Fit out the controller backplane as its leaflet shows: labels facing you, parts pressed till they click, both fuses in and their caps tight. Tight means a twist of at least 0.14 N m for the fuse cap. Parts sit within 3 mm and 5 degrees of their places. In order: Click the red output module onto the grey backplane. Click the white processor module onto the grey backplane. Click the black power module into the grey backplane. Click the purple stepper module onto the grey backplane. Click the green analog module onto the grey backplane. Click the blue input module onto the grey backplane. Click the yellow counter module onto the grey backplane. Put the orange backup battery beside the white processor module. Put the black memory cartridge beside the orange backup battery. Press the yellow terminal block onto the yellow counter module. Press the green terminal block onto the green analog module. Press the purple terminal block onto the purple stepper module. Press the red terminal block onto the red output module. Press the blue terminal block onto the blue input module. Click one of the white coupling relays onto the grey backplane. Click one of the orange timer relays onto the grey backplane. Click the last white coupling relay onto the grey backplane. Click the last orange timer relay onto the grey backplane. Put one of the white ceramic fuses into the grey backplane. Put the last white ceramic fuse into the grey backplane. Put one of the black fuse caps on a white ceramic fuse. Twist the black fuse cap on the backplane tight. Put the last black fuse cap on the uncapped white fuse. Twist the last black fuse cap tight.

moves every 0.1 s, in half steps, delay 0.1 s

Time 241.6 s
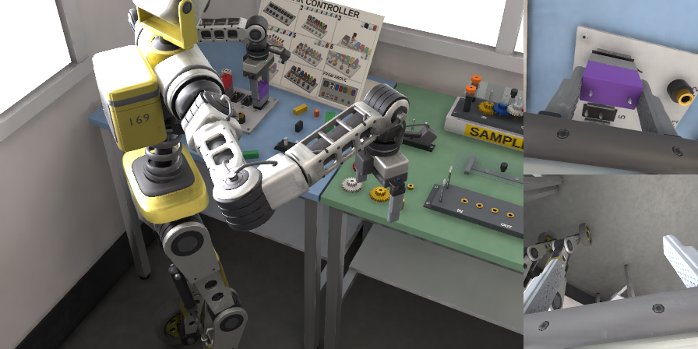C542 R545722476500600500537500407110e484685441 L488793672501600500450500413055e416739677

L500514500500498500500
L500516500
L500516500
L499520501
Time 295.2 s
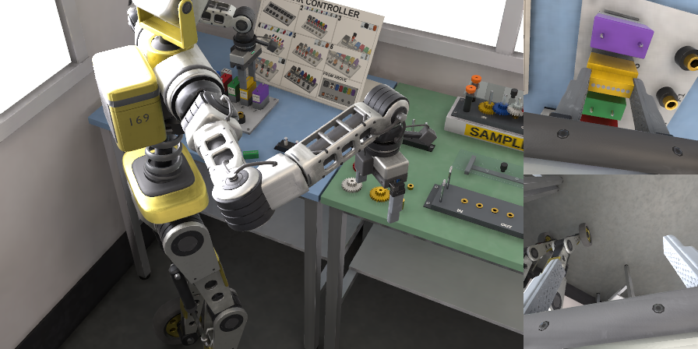C542 R544722475500600500537500407110e484685441 L479788677500600500451500413043e409717686

hold
L500502500500500500514
L500502500500500500510
hold
hold
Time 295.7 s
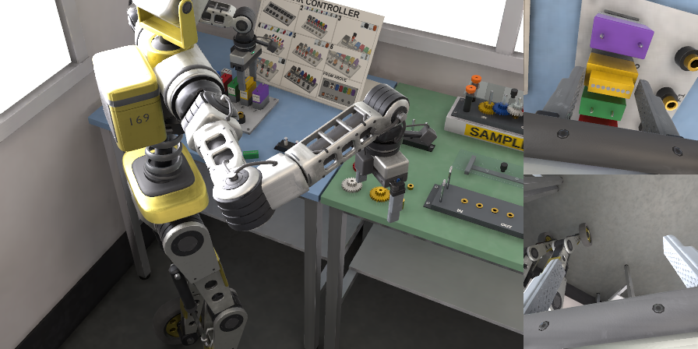C542 R545722476500600500537500407110e484685441 L479789677500600500451500413053e409717686

L500486497500502500500
L500464494500504500500
L500450477500510500500
L500452449500520500500
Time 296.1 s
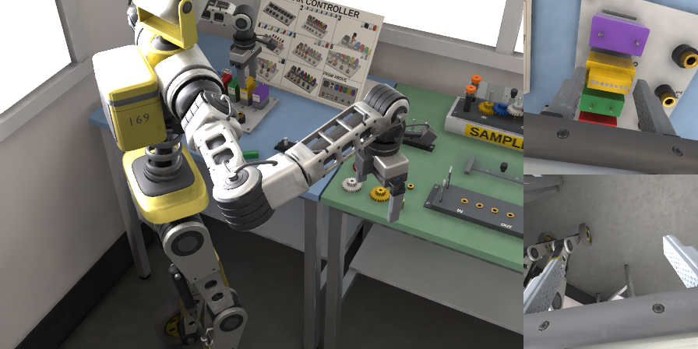C542 R545722476500600500537500407110e484685441 L479785677500600500449500414053e409716686

L502470419500534500508
L502494394500546500500
L502510377500554500500
L502516374500556500500e557566483
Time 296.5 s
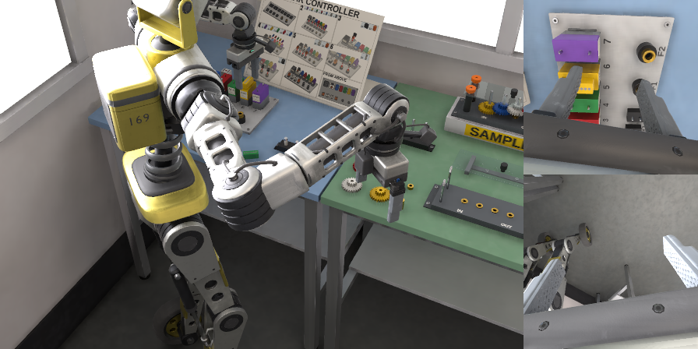C542 R544722476500600500537500407110e484685441 L479779661500600500431500428061e412719686

L502520374499554501500
L504520373499554501500
L502518374500554500500
L502516383500552500500
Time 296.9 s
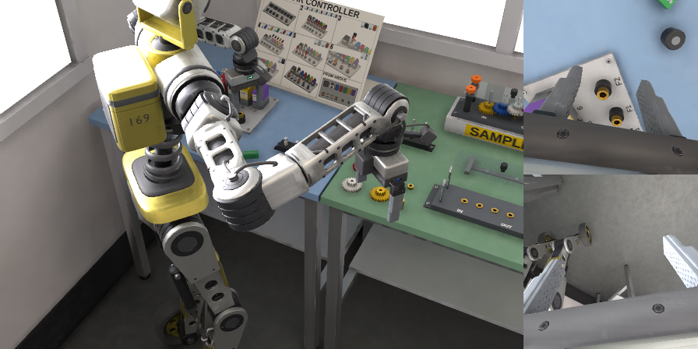C542 R545722476500600500537500407110e484685441 L480783634499600500408499461061e425734680

L499514402500542500500
L500510429499530499500e554522469
L500506458499518499500e537502489
hold
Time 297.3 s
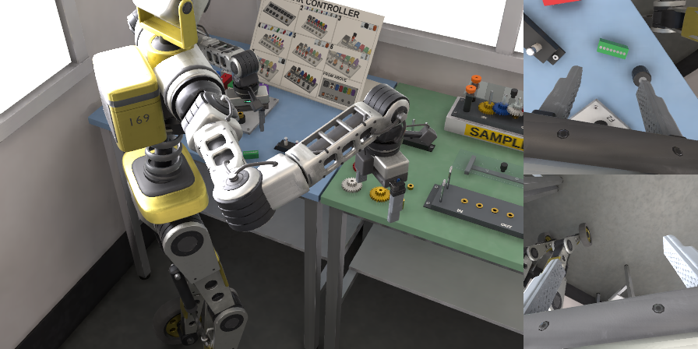C542 R545722476500600500537500407110e484685441 L480785613500600500400500492061e440745671

L500502497
hold
hold
L500514500
